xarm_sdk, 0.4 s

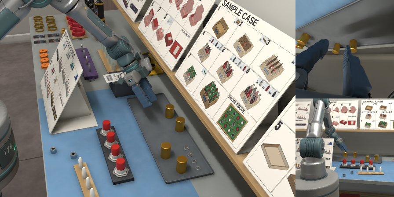R 701 208 103, 55 -19 -81, 31 95 -1, 45. Base. Camera 713 -993 881, -2 84 -54, 100 4 2
arm.set_servo_cartesian([701.4, 207.8, 102.8, -179.4, 35.7, 162.5])
arm.set_gripper_position(421)
base.move(0.0, 0.0, 0.0)

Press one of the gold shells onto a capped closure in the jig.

arm.set_servo_cartesian([753.7, 249.9, 93.2, -180.0, 46.9, 172.0])
base.move(0.2, 0.0, 0.0)
